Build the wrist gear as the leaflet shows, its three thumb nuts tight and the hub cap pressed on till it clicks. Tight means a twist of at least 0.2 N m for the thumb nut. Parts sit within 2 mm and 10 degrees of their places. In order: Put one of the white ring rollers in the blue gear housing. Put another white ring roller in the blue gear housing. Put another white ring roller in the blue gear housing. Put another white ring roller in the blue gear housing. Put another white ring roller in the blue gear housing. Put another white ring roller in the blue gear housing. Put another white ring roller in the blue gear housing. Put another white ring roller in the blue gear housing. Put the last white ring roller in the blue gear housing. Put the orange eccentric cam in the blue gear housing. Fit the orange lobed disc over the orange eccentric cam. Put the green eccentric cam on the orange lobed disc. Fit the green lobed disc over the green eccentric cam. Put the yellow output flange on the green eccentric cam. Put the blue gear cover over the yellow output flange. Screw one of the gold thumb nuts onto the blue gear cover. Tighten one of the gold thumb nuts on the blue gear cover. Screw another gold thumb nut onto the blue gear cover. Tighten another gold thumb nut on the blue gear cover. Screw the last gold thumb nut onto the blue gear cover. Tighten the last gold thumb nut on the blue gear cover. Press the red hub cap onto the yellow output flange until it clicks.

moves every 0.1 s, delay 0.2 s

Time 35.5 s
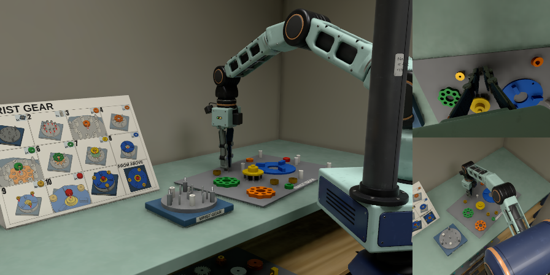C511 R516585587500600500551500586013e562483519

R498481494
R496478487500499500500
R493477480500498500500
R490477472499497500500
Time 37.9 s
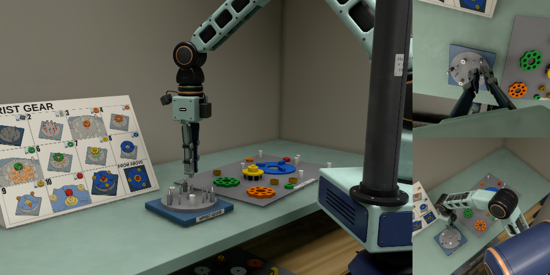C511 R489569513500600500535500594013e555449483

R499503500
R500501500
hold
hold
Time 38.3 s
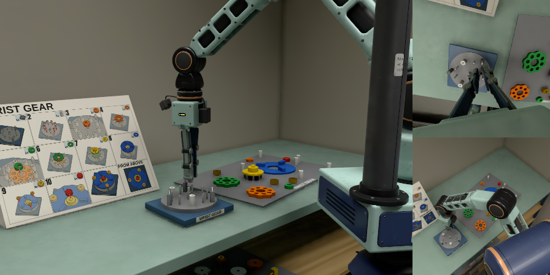C511 R489571513500600500535500594013e554450484

R500500500
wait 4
R502500499
R503501499
R503501499
R502502499
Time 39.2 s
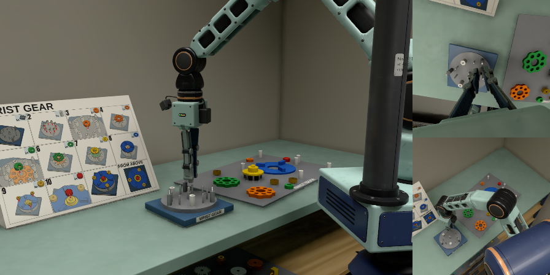C511 R489572512500600500535500594013e554450484

R501503500
R500504500
R499504500
R499504499
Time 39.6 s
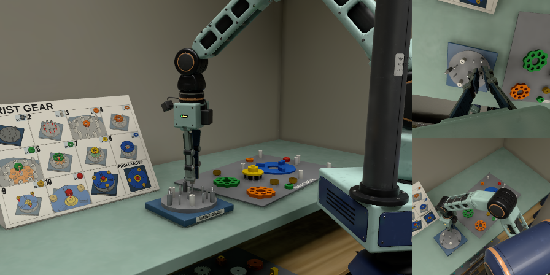C511 R490572512500600500535500594013e554450484

R500505499
R500506499
R500507499
R499507500
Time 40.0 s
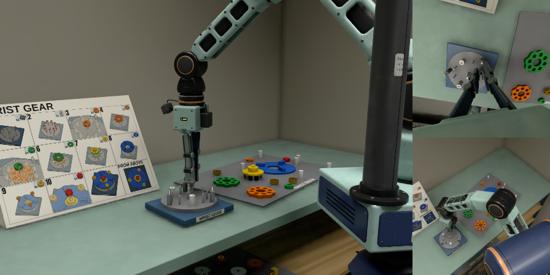C511 R490574512500600500535500594013e553451484

R499507500
R499506500
R499504499
R500503500
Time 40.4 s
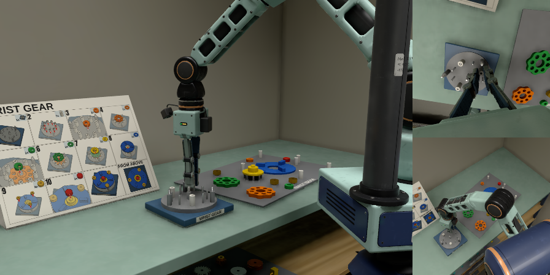C511 R490577512500600500535500594013e552452485

hold
hold
hold
hold
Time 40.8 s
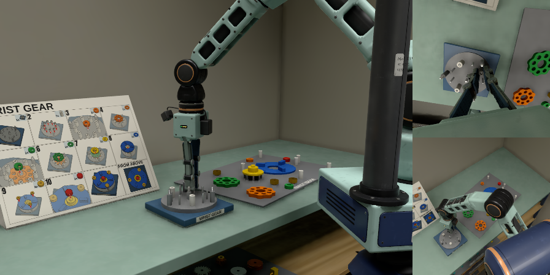C511 R490579512500600500535500594013e552453485

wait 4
R500500500500500500515
R500500500500500500507
hold
hold
R500499500
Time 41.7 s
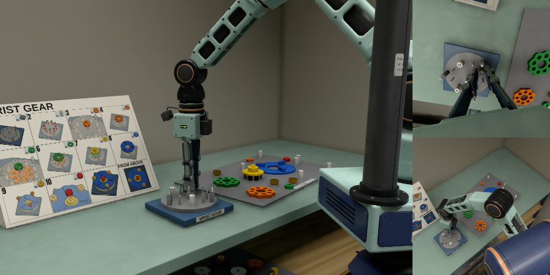C511 R490579512500600500535500594020e552453485

R500496500
R500491499
R500486499
R500484500
R500483501
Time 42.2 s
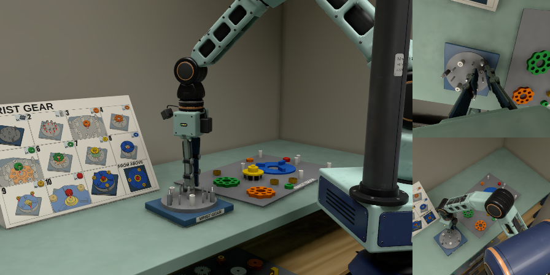C511 R490577512500600500535500594020e552452485

R500486501
R500489501
R500494500
hold
